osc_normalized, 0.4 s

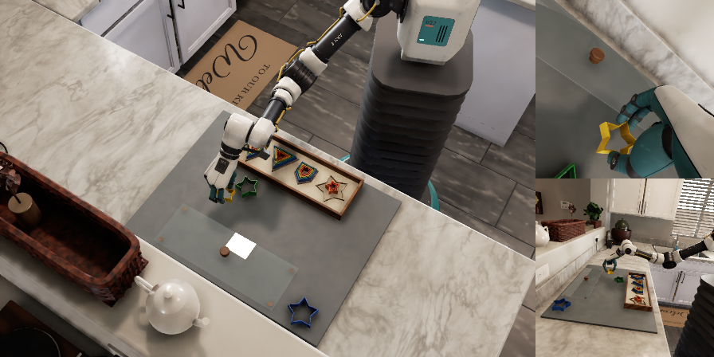R 545 -543 81, 0 -1 -100, 93 -37 0, 36, tips 15 21 124, 24 72 125, 6 72 125, -10 40 59, -21 40 54. Base. Camera 1430 -257 1642, -52 -9 -85, -18 98 1

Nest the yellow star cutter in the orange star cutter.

[-0.176, 0.514, 0.001, 0.000, -0.002, 0.513, 0.56, 0.001, -0.013, -0.001, 0.001, 0.008, 0.000, -0.001, 0.009, 0.001, 0.001, 0.008, -0.014, -0.003, 0.008, -0.015, 0.000, 0.000, 0.000]
